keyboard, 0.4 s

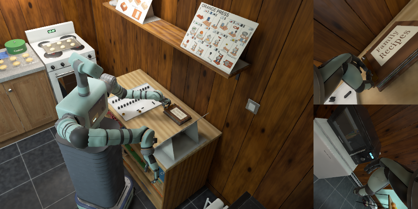R -2 993 628, -24 95 -18, 59 -1 -81, 55, tips 13 6 105, 18 73 105, 4 74 106. L 130 1332 1516, 4 100 4, -77 5 -64, 6, tips 15 -25 91, 16 -49 92, 5 -36 59. Base. Camera 1391, 2 65 76, 100 -3 0

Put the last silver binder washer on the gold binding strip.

L> d1 f4 x2
